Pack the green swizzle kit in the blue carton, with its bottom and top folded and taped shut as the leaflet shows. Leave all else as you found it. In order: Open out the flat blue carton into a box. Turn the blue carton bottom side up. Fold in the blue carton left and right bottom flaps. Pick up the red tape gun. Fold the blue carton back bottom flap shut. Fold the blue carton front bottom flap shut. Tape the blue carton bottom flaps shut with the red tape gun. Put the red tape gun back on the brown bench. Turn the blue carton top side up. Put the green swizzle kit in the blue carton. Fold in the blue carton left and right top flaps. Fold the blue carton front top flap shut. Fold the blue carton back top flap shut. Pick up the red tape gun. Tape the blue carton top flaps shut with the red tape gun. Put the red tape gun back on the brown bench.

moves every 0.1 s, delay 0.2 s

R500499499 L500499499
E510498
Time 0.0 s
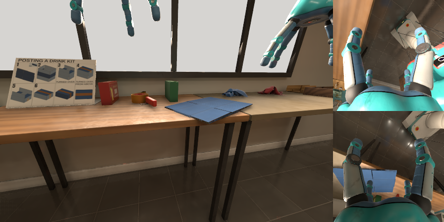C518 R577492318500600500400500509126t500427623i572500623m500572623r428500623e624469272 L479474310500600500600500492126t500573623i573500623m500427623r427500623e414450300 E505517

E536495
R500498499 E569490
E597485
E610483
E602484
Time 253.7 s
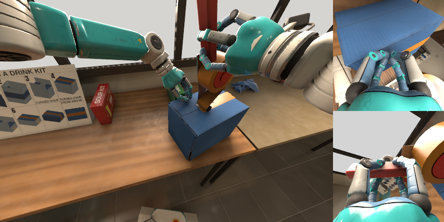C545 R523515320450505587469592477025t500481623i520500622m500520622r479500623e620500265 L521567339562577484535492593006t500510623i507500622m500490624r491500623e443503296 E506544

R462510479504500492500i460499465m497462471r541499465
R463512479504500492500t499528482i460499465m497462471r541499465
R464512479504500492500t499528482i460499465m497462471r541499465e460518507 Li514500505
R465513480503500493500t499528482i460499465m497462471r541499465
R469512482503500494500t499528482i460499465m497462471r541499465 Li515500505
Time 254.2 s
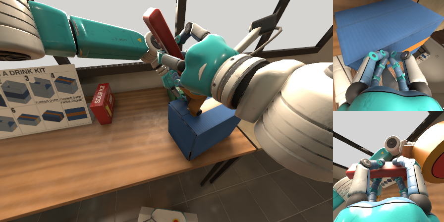C545 R504520309451505587487598487025t500481623i521500622m500520622r479500623e601509272 L521566339562577484535492593006t500510623i507500622m500490624r491500623e442503296 E506544

R474512485502500495500t499528482i459499465m497462471r541499465
R484508491t499528482i459499465m497462471r541499465
R494503496499499502500t499528482i459499465m497462471r541499465 Li516500505
Rt499528482i459499465m497462471r541499465
R500500500497500504500i459499464m497462471r541499464
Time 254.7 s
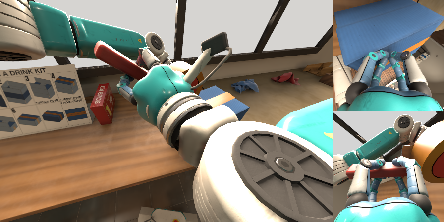C545 R489525301452505588503600496025t500481623i521500622m500520622r479500623e585516274 L522566339562577484535492593006t500510623i507500622m500490624r491500623e443503296 E506544

Ri459499464m497462471r541499464 Li517500506
Ri459499464m497462471r541499464
R498501500498500503500i459499464m497462471r541499464
R492504497499500501500i459499464m497462471r541499464 Li517500506
R484506495500500499500i459499464m497462471r541499464 Li518500506
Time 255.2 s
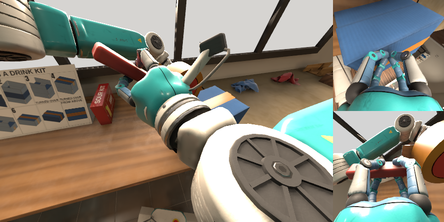C545 R489525301452505587503600496025t500481623i521500622m500520622r479500623e585516274 L522566339562577484535492593006t500510623i508500622m500490624r491500623e443503296 E506544

R482507493500500499500i459499464m497462471r541499464
R484506493500501500500i459499464m497462471r541499464
R487505495500501500500i459499464m497462471r541499464
R490505497500501500500i459499464m497462471r541499464
R494504499500501500500i459499464m497462471r541499464 Li519500506
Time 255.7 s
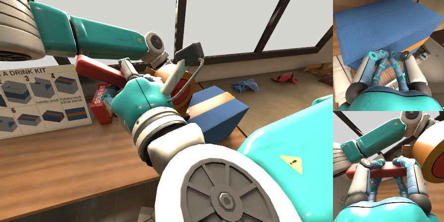C545 R483528298453504588510600500025t500481623i521500622m500520622r479500623e577518273 L522566339562577484535492593006t500510623i508500623m500490624r491500623e443503296 E506544

R496503500499501501500t499528482i459499464m497462472r541499464
R497502500499501501500t499528482i459499464m497462472r541499464
R497503500499501501500t499528482i459499464m497462472r541499464
R497504500500501501500t499528482i459499464m497462472r541499464 Li520500506
R497506500500501501500t499528482i459499464m497462472r541499464
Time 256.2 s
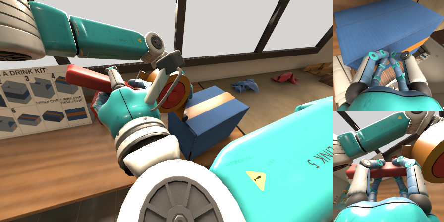C545 R479530297454505589515599503025t500481623i521500622m500520622r479500623e572519272 L522566339562577484535492593006t500510623i508500623m500490624r491500623e443503296 E506544

R498507501499502501500t499528482i459499464m497462472r541499464
R499508502499502501500t499528482i459499464m497462472r541499464e495502498
R500511502t499528482i459499464m497463472r541499464
R501512501i459499464m497463472r541499464 Li520500507
R502513501t499528482i459499464m497463473r542499464
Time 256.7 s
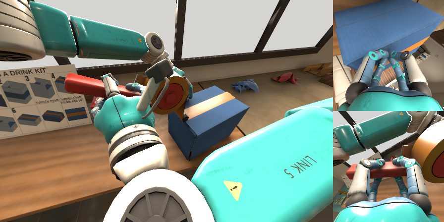C545 R478533297456504590520598505025t500481623i521500622m500520622r479500623e569520272 L522566339562576484535491593006t500510623i508500623m500490624r491500623e443503296 E506544

R501513501t499528482i458499464m497464473r542499464
R501510501i458499463m497464473r542499463 Li521500506
Ri458499463m497464473r542499463
Ri458499463m498464473r542498463
Ri458498464m498464474r542498464
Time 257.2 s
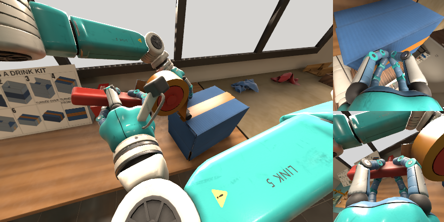C545 R477537297457503590523597508023t500482623i522500623m500519622r478500623e568521271 L522566339562576484535491593006t500510623i508500623m500490624r491500623e443503296 E506544

Ri458498464m498465474r542498464
R502500501494500509500i458498463m498465474r542498463
R503496501i458498463m498465474r542498463 Li522500506
R502494501494500509500i458498463m498465474r542498463
R501492501495500509500i458498463m498465474r542498463
R501492501495499509500i458498463m498465474r542498464
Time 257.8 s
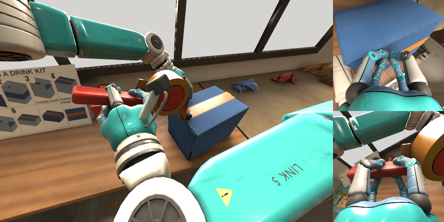C545 R478537297456503590522597507023t500482623i522500623m500519622r478500623e569521271 L522566339562576484535491593006t500510623i509500623m500490623r491500623e443503296 E506544

R501492501i458498463m498465474r542498464 Li522500507
R502491501496500507500i458498463m498465474r541498464
R502491501497500507500i458498463m498464474r541498464
Ri458498463m498464474r541498464
Ri459498463m498464474r541498464
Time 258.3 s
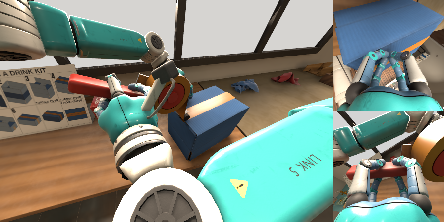C545 R479532297456504590516599504024t500481623i521500622m500519622r479500622e570520272 L522566339562576484535492593006t500510623i509500623m500490623r491500623e443503296 E506544

Ri459498463m498464474r541498464
Ri459498463m498464474r541498464
R499499500i459498464m498464474r541498464
R496499499i459498463m498464474r541498464 Li523500507
R493500498i459498463m498464474r541498464
R492503498498501503500i459498463m498464474r541498464
R494506499i459498464m498464475r541498464
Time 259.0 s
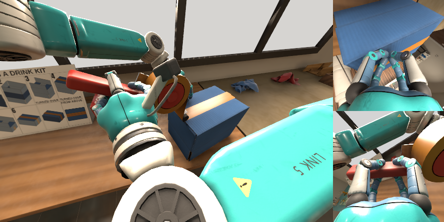C545 R478532297455504589514599503024t500481623i521500622m500519622r479500622e570520272 L522566339562576484535492593006t500510623i509500623m500490623r491500623e443503296 E506544

R497505500i460498465m498463472r541498464
R499505500i460498465m498463472r541498464
R501503501501500499500i460498465m498463472r541498464
R502500502i460498465m498463472r541498464
R503497502502500497500i460498465m498463472r541498464
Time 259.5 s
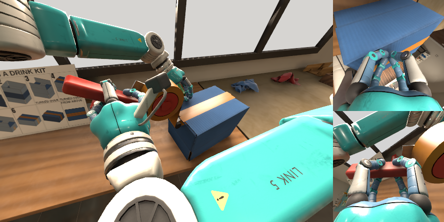C545 R476535296456504590511599501025t500481623i520500622m500520623r479500622e568522270 L522566339562576483535492593006t500510623i509500623m500490623r491500623e443503296 E506544

R503496502i460498465m498463472r541498464 Li524500507
Ri460498465m498463472r541498464
Ri460498465m498462472r541498464
Ri460498465m498462472r541498464
Ri460498465m498462472r541498464
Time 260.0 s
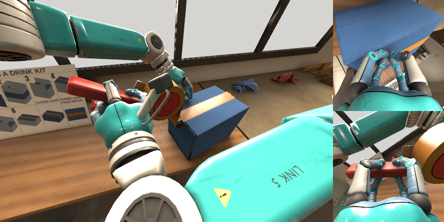C545 R477535297456504590512599502025t500481623i520500622m500520623r479500622e569522270 L522566339562576484535492593006t500510623i509500623m500490623r491500623e443503296 E506544

R501498501i460498465m498462472r541498464
R502496501i460498465m498462471r541498464
R502493501i460498465m498462471r541498464
R501492501i460498465m498462471r541498464
R501492501i460498465m498462471r541498464 Li525500507
Ri460498465m498462471r541498464
Ri460498465m498462471r541498464
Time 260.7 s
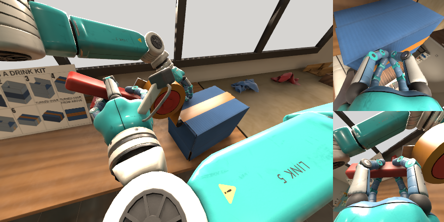C545 R477534297456504590512599502025t500481623i520500622m500520623r480500622e569521270 L522566339562576484535492593006t500510623i509500623m500490623r491500623e443503296 E506544

Ri460498465m498462471r541498464
Ri460498465m498462471r541498464
Ri460498465m498462471r541498464
R501499501502500497500i460498465m498462471r541498464
R501500501502500496500i460498465m498462471r541498464
R501500501502500495500i460498466m498462471r541498464 Li525500506
Ri460498466m498462471r540498464
R502499502502501496500i460498466m498462471r540498464
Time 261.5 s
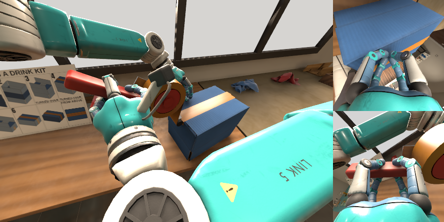C545 R477533297456504590513599502026t500481623i520500622m500520623r480500622e569521271 L522566339563576484535492593006t500510623i509500623m500490623r491500623e443503296 E506544

Ri461498466m498462471r540498464 Li525500507
Ri461498466m498462471r540498465
Ri461498466m498462471r540498465
Rt500528481i461498466m498462471r540498465
R503502502i461498466m498462471r540498465
R503506502i461498467m498462471r540498465
R504510502i461498467m498462471r540498465
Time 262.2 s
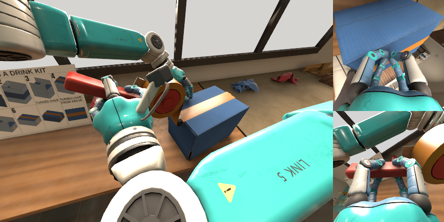C545 R477534297456504590515599503026t500481623i520500622m500520623r480500622e569521271 L522566339563576484535491593006t500510623i509500623m500490623r491500623e443503296 E506544

R505513503i461498467m498462471r540498465
R506515504i460498466m498462471r541498464
R506516505t500530479i461500469m500460467r540500468
R508517506
R509518506e502503498
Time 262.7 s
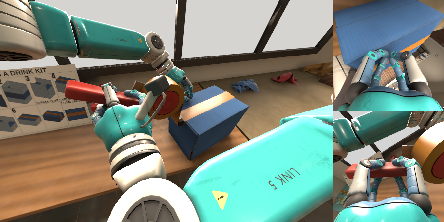C545 R476537296455503589517598505025t500481623i520500622m500520623r479500622e568522270 L522566339563576484535491593006t500510623i510500623m500490623r491500623e443503296 E506544

R507517506
R508518508 Li523500507
R510518508
R509515506
R509514507 Li523500506
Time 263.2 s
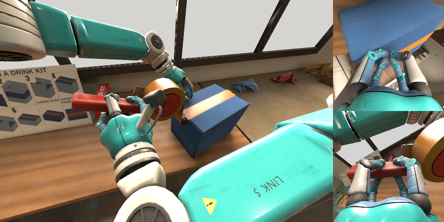C545 R476541297456502590521597509024t500482622i521500622m500519622r478500623e567523270 L522566339563576484535491593006t500510623i510500623m500490623r491500623e443503297 E506544

Ri459500467r542500466
hold
Li523500506
Li523500506
R508506506
R507503506
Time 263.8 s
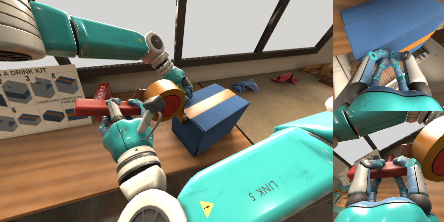C545 R476543297456501590522597510023t500482622i522500623m500519622r478500623e567523269 L522566339563576484535491593006t500510623i510500624m500490623r491500623e443503297 E506544

R507500505
R506498504 Li523500506
R504497503
R502496503
R501495502
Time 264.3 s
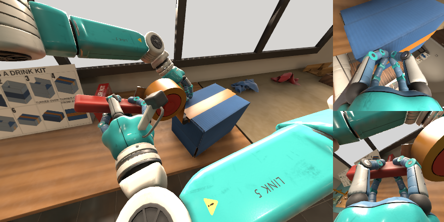C545 R477541297456502590521597508023t500482622i522500623m500519622r478500623e567523269 L522566339563576484535491593006t500510623i509500623m500490623r491500623e443503296 E506544

R501495500
R500496499
Rt500529479i461500468r540500468
R500497500
R500498500500500501500
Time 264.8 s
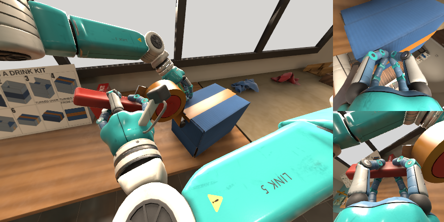C545 R477540297457504590518598504025t500482622i520500622m500520623r479500623e568522269 L522566339562576483535492593006t500510623i509500623m500490623r491500623e443503296 E506544

hold
R500498500501500499500
hold
R501498500
R504499500500498498500 Li524500507
R508500499499496498500
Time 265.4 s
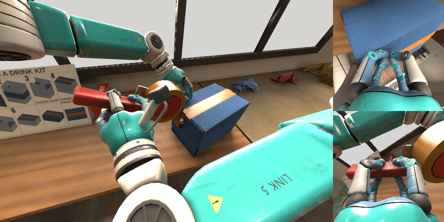C545 R477540297457503590516599504025t500482622i520500622m500520623r479500623e568523269 L522566339562576484535492593006t500510623i509500623m500490623r491500623e443503296 E506544

R510500498499495499500
R510499498500495499500
R510499498500496499500
R509500498499496499500
R507500500
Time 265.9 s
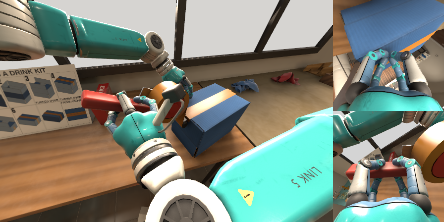C545 R481540296450505587517599503025t500482622i520500622m500520623r479500623e574521271 L522566339562576484535492593006t500510623i509500623m500490623r491500623e443503296 E506544

R505500502
R504500503
R504501504
R504500504
R504500504i461500470r540500469
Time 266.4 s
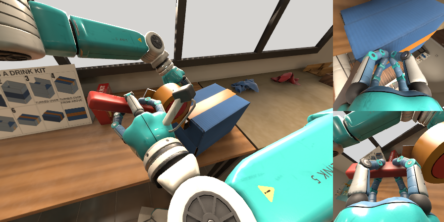C545 R483541296447506585515599502025t500481622i520500622m500520623r479500623e578520272 L522566339563576484535492593006t500510623i509500623m500490623r491500623e443503296 E506544

R505500503
R506500503
R505500503
hold
hold
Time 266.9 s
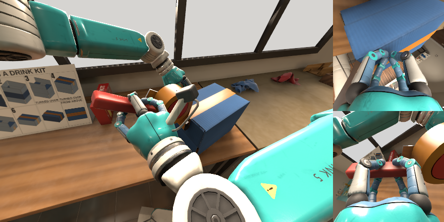C545 R484541296447507585515599501025t500481622i520500622m500520623r479500623e580519271 L522566339563576484535491593006t500510623i509500623m500490623r491500623e443503296 E506544

R500499501
R498499500
R496499498
R495499497502500497500m500460466
R496502498
R498505500e496500500
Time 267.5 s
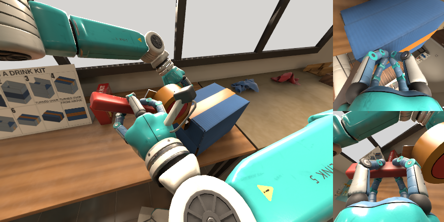C545 R483542296448507585516599502025t500481622i520500622m500520623r479500623e578520271 L522566339563576484535491593006t500510623i509500623m500490623r491500623e443503296 E506544

R500507500
R500506499
R501504500
R503501502
R504500503 Li524500507
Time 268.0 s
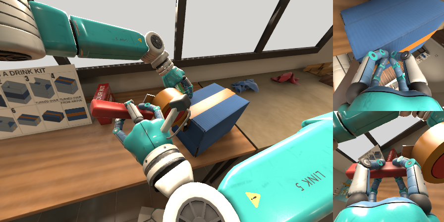C545 R483545295448507585517599503025t500481622i520500622m500520623r479500623e577521270 L522566339563576484535491593006t500510623i509500623m500490623r491500623e443503296 E506544

R504500503
R504501503
R505501503
hold
hold
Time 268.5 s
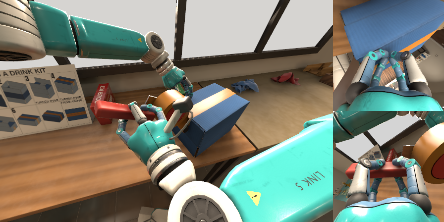C545 R484546296447507585516599502025t500481622i520500622m500520623r479500623e578521270 L522566339563576484535491593006t500510623i509500623m500490623r491500623e443503296 E506544

hold
R501498501
R499496500i462501471m500460465r539501470
R497495499
R496494498
R497493498
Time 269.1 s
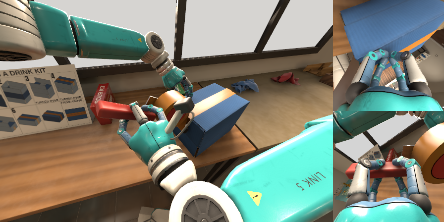C545 R484547296448507585516599502025t500481622i520500622m500520623r479500623e578521270 L522566339563576484535491593006t500510623i509500623m500490623r491500623e443503296 E506544

R499491499
R501493501 Li525500507
R503496502
R503498502
R503498502i462501471r539501470
